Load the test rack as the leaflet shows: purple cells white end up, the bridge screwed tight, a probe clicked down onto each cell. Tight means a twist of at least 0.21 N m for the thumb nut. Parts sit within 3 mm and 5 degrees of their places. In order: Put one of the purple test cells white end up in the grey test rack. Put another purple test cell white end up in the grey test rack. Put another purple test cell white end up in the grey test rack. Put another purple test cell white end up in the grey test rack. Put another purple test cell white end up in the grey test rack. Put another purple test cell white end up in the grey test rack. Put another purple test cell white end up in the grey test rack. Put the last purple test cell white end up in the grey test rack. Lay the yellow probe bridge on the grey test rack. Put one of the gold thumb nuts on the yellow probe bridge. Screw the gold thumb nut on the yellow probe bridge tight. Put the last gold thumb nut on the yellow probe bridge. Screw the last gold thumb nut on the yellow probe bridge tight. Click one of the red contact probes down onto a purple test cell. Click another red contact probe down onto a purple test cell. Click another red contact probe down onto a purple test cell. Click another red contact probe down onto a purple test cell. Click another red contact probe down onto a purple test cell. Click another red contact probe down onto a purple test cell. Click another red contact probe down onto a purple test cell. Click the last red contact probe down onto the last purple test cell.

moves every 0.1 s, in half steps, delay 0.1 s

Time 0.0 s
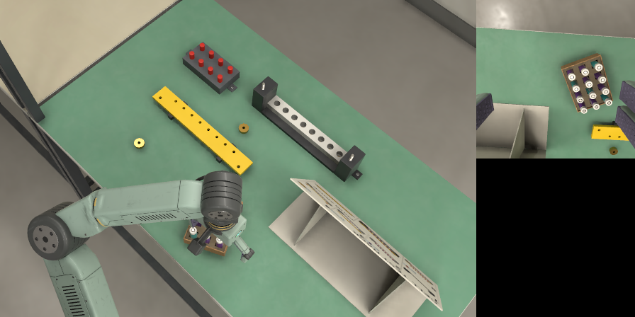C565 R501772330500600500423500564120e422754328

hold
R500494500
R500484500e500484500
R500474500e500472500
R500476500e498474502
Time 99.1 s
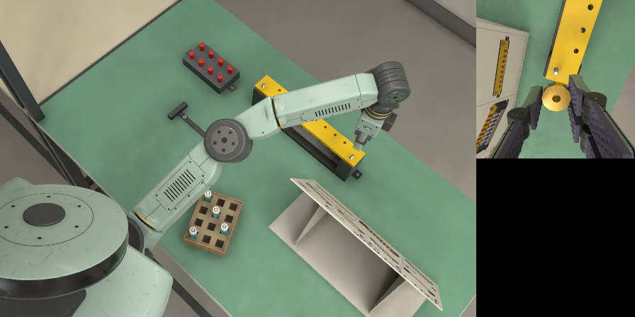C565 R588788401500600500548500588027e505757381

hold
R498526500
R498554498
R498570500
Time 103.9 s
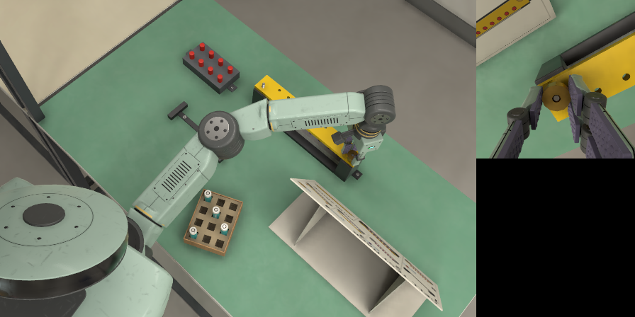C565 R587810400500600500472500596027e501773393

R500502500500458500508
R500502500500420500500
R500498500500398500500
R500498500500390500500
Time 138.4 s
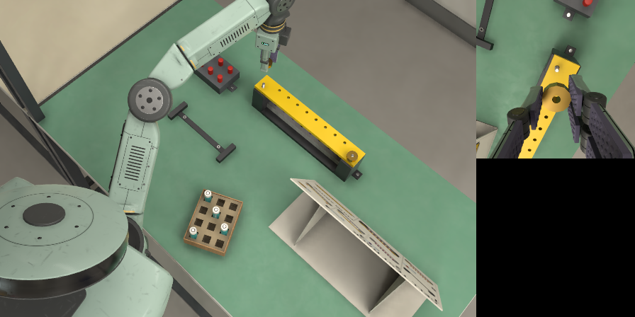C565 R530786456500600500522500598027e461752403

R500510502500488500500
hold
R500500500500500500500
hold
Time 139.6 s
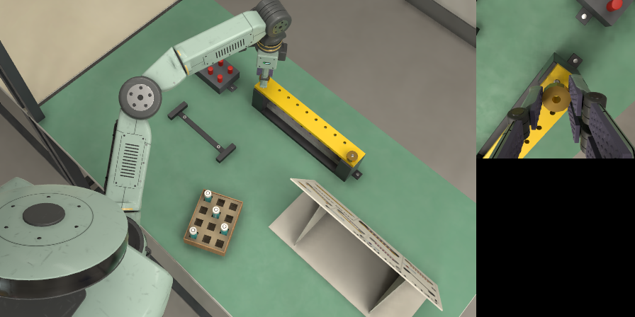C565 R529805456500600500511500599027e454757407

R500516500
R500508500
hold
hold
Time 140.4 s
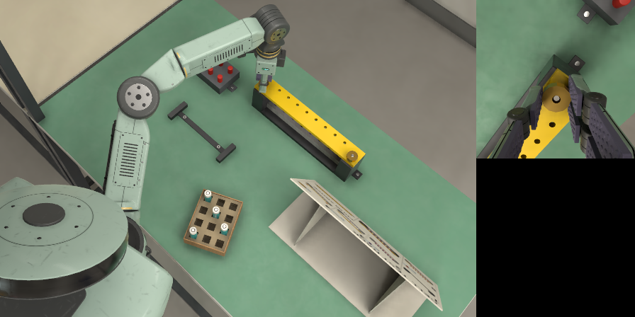C565 R529810456500600500518500598027e453759408

R500502500500578500500
R500502500500600500500
R500502500500612500500
R500502500500614500500
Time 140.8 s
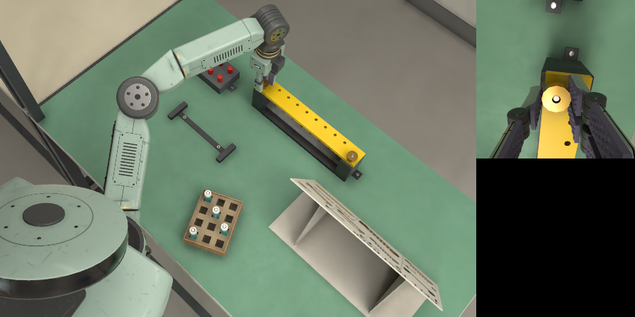C565 R529810456500600500575500566027e453762409

R500502500500614500500
R500502500500610500500
R500502500500612500500
R500502500500612500500
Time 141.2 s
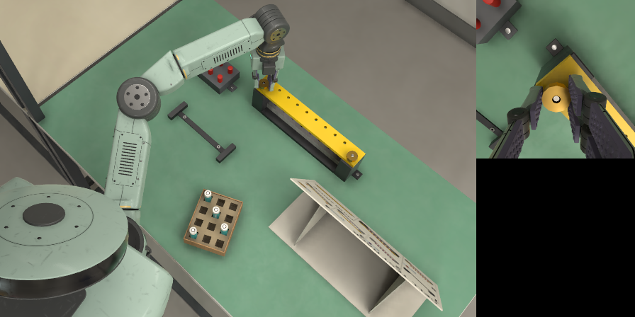C565 R529810456500600500599500487027e453765410

R500502500500612500500
R500502500500612500500
R500502498500612500500
R500502498500614500500
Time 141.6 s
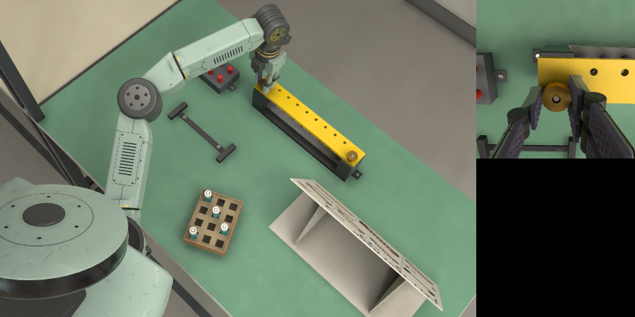C565 R529810456500600500558500418027e453767411

R500502498500614500500
R500502498500612500500
R500502498500612500500
R500502498500612500500
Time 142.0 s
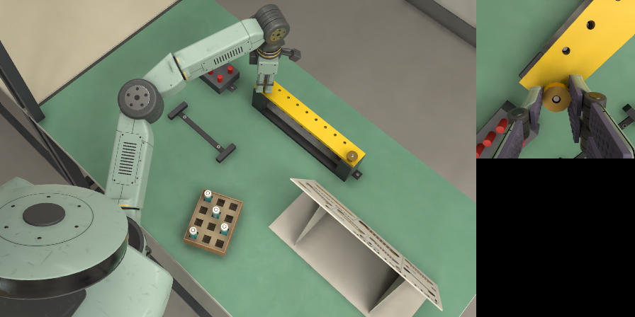C565 R530810456500600500478500402027e453770412

R500502498500612500500
R500502498500614500500
R500502498500614500500
R500502498500614500500
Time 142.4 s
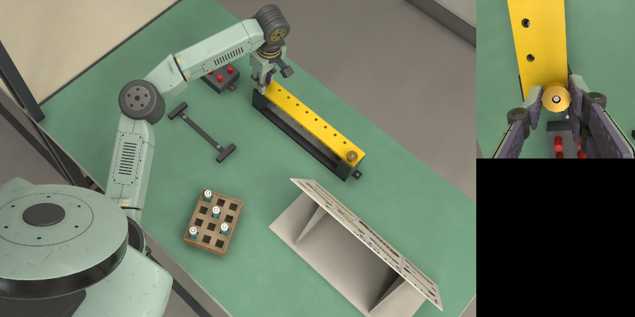C565 R530810456500600500413500451027e453772413

R500502498500612500500
R500502498500612500500
R498502500500614500500
R498502500500610500500
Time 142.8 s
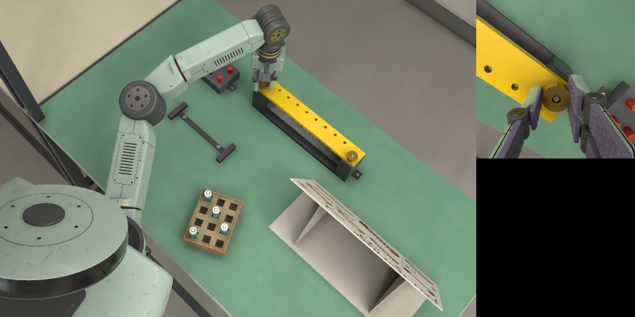C565 R530810456500600500405500531027e454773413

R500502500500590500500
R500502500500566500500
R500502500500536500500
hold
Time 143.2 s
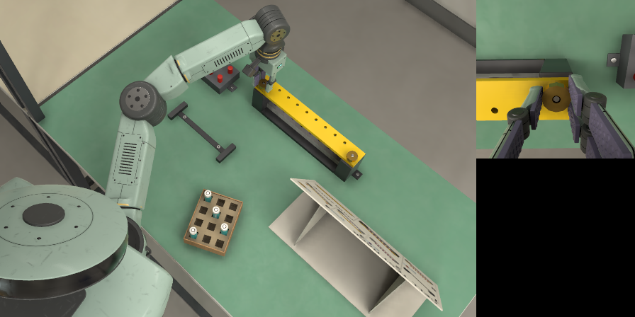C565 R529810456500600500432500573027e454774413

hold
R500502500500458500510
R500502500500416500508
R500500500500396500500
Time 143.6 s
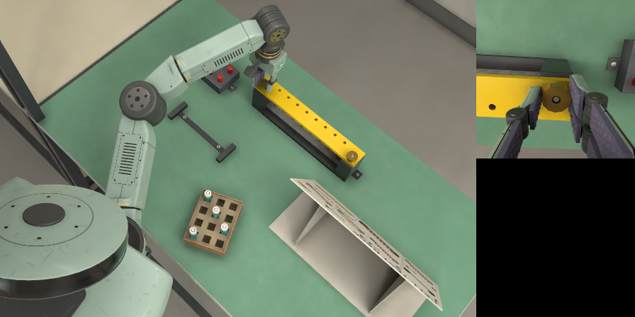C565 R529811456500600500414500550035e454773413

R500498500500390500500
R500498500500390500500
R500500500500388500500
R500500500500388500500
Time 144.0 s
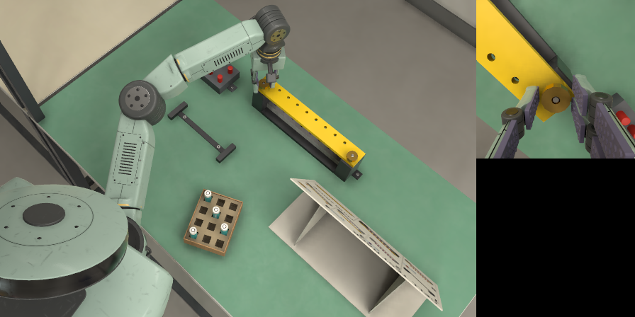C565 R530810456500600500404500471035e453772413

R500500502500388500500
R500498502500388500500
R500500500500386500500
R500500500500388500500
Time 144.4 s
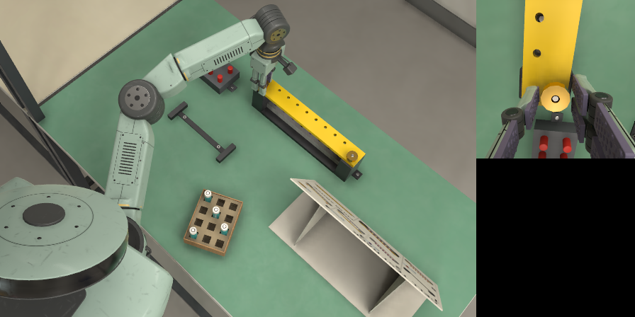C565 R529810456500600500457500410035e453770412

R500500500500388500500
R500500500500390500500
R500500500500386500500
R498500500500388500500
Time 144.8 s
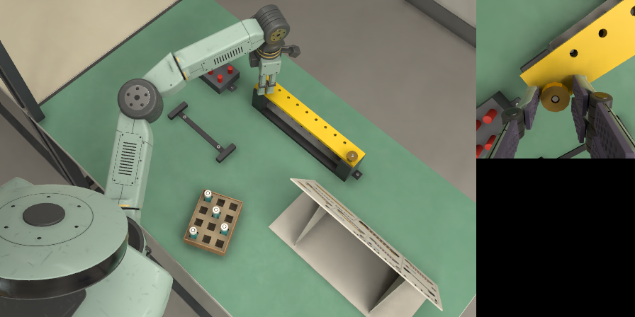C565 R530810456500600500539500408035e453768411

R498498500500390500500
R500498500500390500500
R500500500500388500500
R500500500500390500500
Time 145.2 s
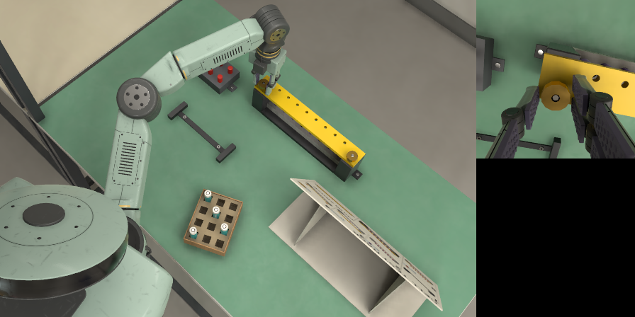C565 R529810456500600500594500466035e453765410

R500500500500386500500
R500500500500386500500
R500500500500388500500
R500498500500388500500
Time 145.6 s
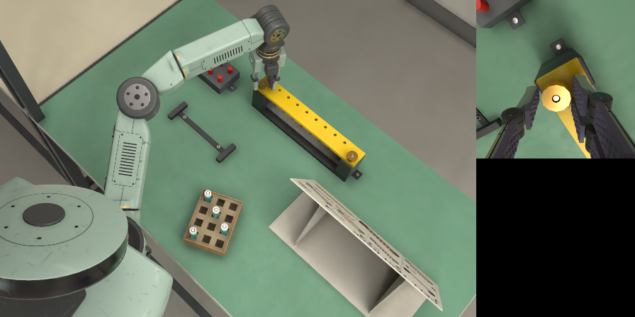C565 R529810456500600500588500548035e453762409

R500500500500388500500e503492496
R500500500500388500500
R500500500498390500500
R500498500500392500500
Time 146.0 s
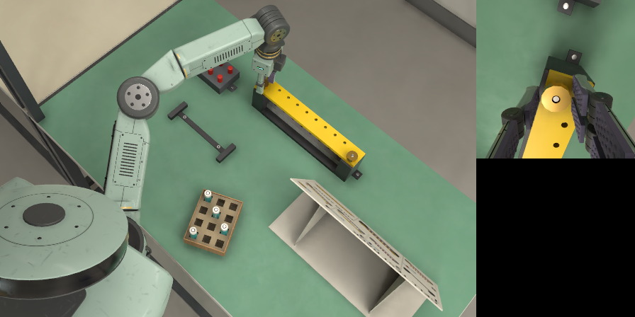C565 R529810456500600500525500597035e453760408

R500500500500402500500
R502500498500438500500
hold
R500500500
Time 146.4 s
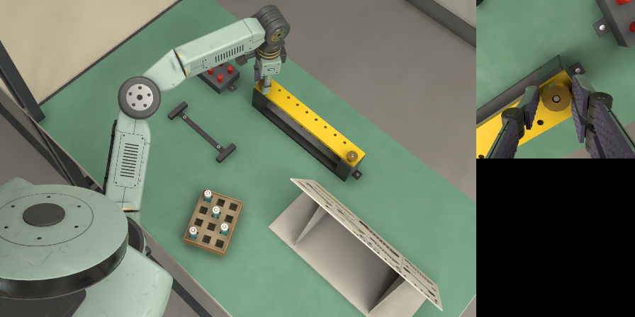C565 R530810456500600500478500598035e454758407

R500500502500500500500
hold
R500500500500508500465
R498500498500542500500
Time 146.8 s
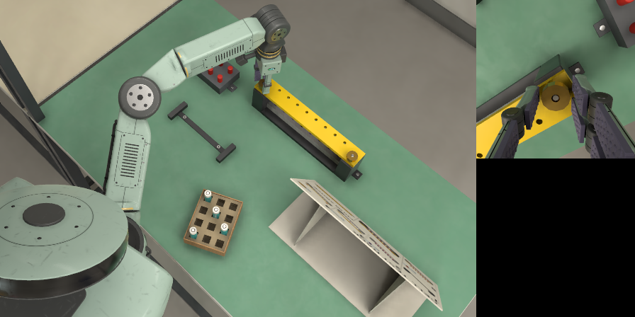C565 R530810456500600500480500598034e454758407

R498500500500580500500
R500500500500602500500
R500500500500608500500
R500500500500612500500
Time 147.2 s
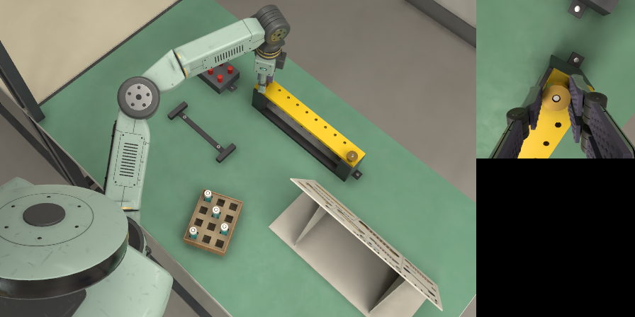C565 R529810456500600500547500589028e453760409

R500500500500614500500
R500500500500610500500
R500500500500612500500
R500500500500612500500
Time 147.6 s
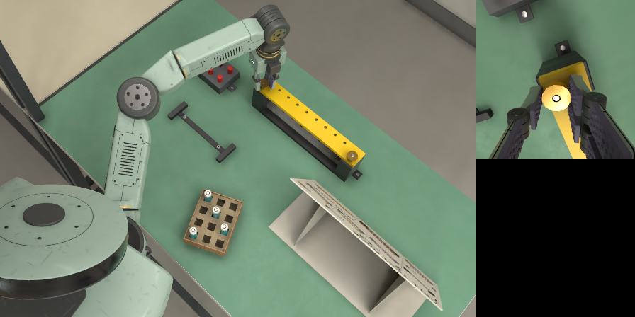C565 R529810456500600500597500525027e453764410

R500500500500614500500
R500500500500610500500
R500500500498614500500
R500500500500614500500
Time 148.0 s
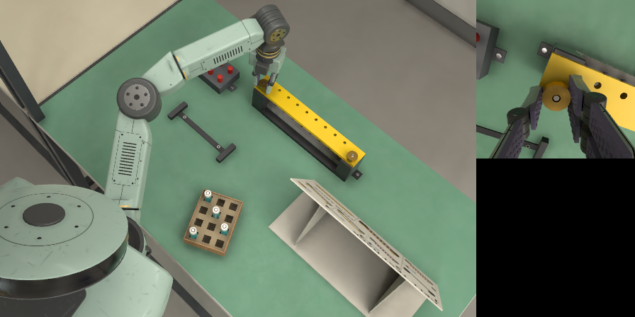C565 R529810456500600500583500444027e453767411

R500500500500610500500
R500500500500610500500
R500500500500612500500
R500500500500614500500
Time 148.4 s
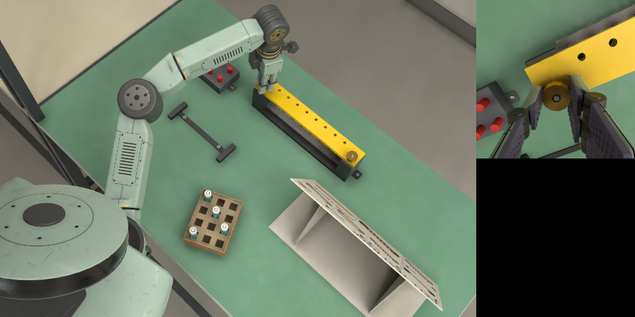C565 R529810456500600500515500401027e453769412

R500500498500612500500
R500500498500610500500
R500500498500612500500
R500500500500612500500
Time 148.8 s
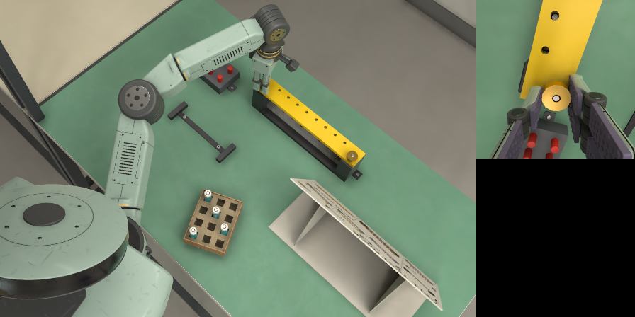C565 R530810456500600500437500422027e453771412

R500502500500614500500
R498502500500614500500
R498502500500614500500
R498502500500612500500
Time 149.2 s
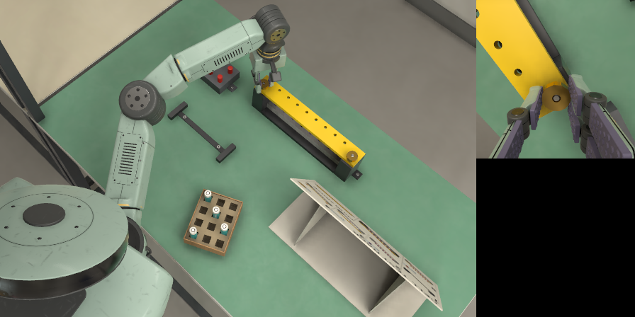C565 R530810456500600500400500495027e453773413

R498502500500610500500
R498502500500606500500
R498502500500596500500
R498502500500560500500
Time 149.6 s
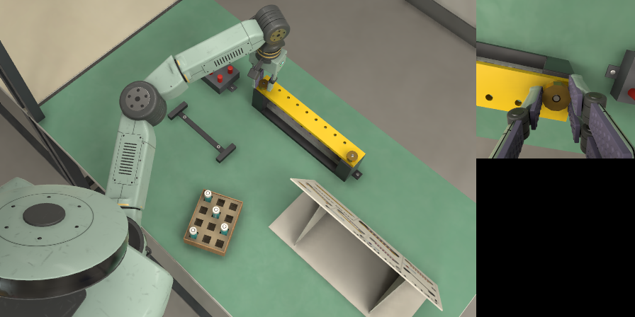C565 R530810456500600500425500566027e454774413

R498500500500522500500
R498500500500504500500
hold
R498500500500492500510
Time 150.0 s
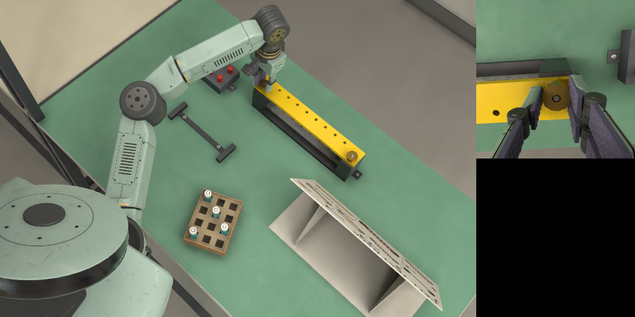C565 R530810456500600500433500574027e454774413

R498500502500458500508
R500500502500418500500
R502500500500398500500
R502502498500390500500
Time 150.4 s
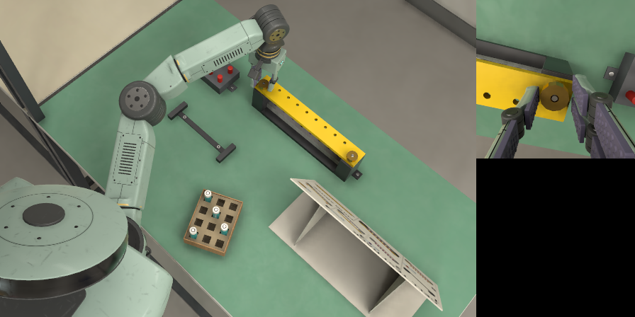C565 R529810456500600500405500532035e454773413

R500500500500388500500
R498500502500390500500
R498500500500386500500
R500500500500388500500
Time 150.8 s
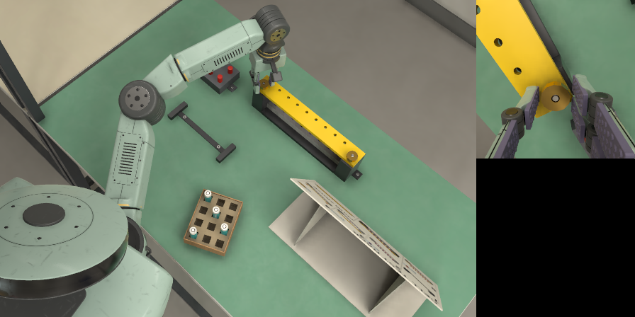C565 R529811456500600500412500452035e453772413

R500498500500386500500
R500500500500390500500
R500500500500390500500
R500500500500388500500
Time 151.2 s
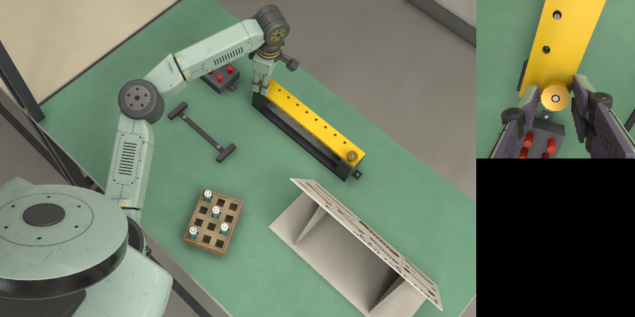C565 R529810456500600500477500403035e453770412

R500500500500388500500
R500500502500388500500
R500500500500386500500
R498500500500386500500
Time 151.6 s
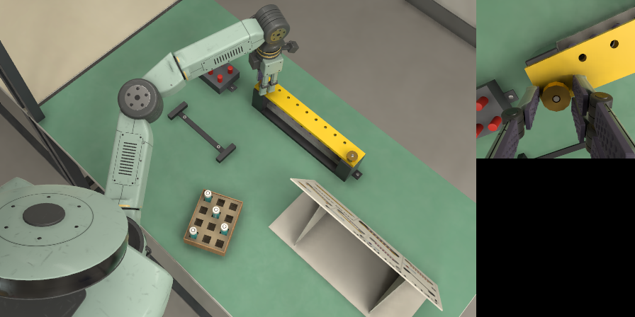C565 R529811456500600500557500418035e453767411

R498500500500388500500
R500500500500388500500
R500500500500390500500
R500498498500390500500
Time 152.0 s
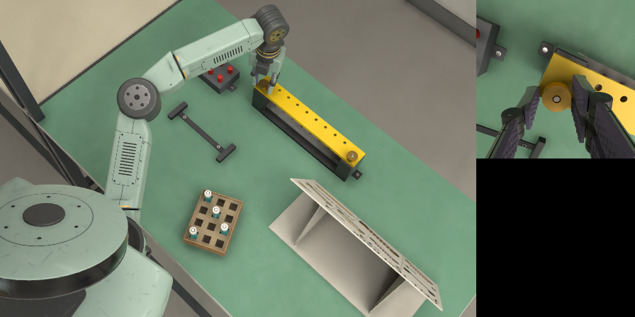C565 R529811456500600500599500486035e453765410

R500498500500386500500
R500500500500386500500e500494498
R500500500500386500500
R500500500500390500500
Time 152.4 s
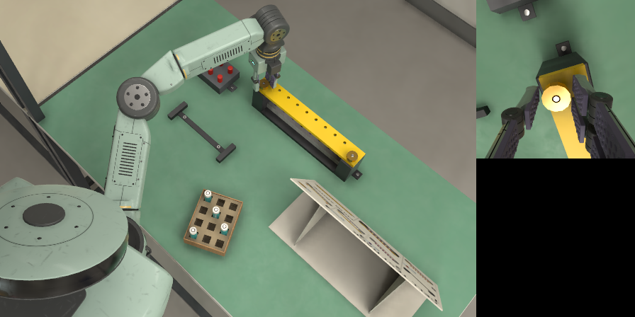C565 R529810456500600500576500565035e453763410

R500500500500390500500
R500500500500390500500
R500500500500392500500
R502500500500402500500
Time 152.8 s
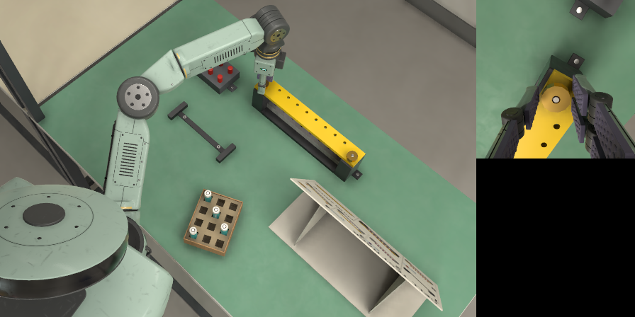C565 R529810456500600501505499600035e453759408

R502500498498440500500
R500500500500478500500
hold
R500500500500500500500
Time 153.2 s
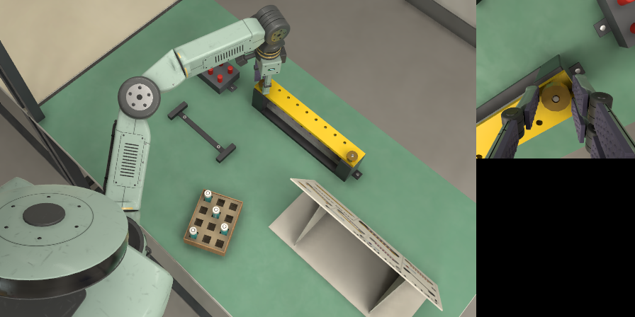C565 R529811456500600500478500598035e453758407

R500500500500508500465
R500500500500542500500
R500500500500580500500
R500500500500602500500
